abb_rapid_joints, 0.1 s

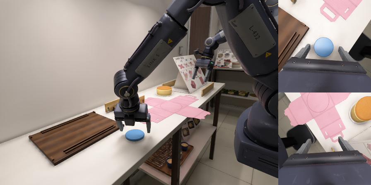R joints -2 18 -5 105 0 49 110, 460 -193 981, 14 31 -94, 91 -41 0, 94. L joints 28 28 -9 98 20 44 73, 452 384 878, 25 -35 -90, -82 -57 0, 98. Torso joints 504. Base. Camera 58 739 1179, 69 -67 -28, -71 -71 -4
T_ROB_R: MoveAbsJ [-2.3,18.5,-5.0,104.9,0.3,48.5,110.2], vmax, fine, tool0;
T_ROB_R: g_MoveTo 94.0;
T_ROB_L: MoveAbsJ [28.0,28.3,-9.5,98.4,19.9,44.2,73.2], vmax, fine, tool0;
T_ROB_L: g_MoveTo 98.0;
Set_torso [504.3];
Set_base [0.0,0.0,0.0];

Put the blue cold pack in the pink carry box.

T_ROB_L: MoveAbsJ [28.2,29.0,-9.3,98.4,20.2,43.5,72.9], vmax, fine, tool0;
Set_base [0.1,-0.1,0.0];
